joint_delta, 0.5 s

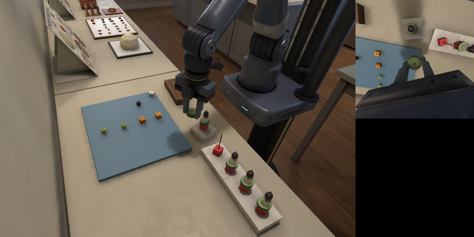R joints -16 29 102 0 49 -12, 427 106 152, 0 -1 -100, -47 88 0, 35. Torso joints 530. Base. Camera 714 554 590, -35 -66 -66, -90 43 5

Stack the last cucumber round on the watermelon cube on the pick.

R406487509503504591495
